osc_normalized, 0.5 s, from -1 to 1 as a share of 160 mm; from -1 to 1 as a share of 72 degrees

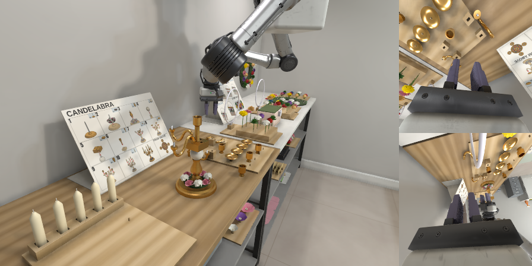R 222 -255 301, 28 49 -82, -86 50 0, 15. L 298 55 204, 0 0 -100, 99 11 0, 26. Base. Camera 333 1071 473, 1 -94 -34, -100 -2 2

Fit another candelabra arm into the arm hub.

[0.000, 0.000, 0.000, 0.000, 0.000, 0.000, 0.69, -0.113, -0.487, -0.340, -0.002, 0.002, -0.173, 0.44, 0.000, 0.000, 0.000]
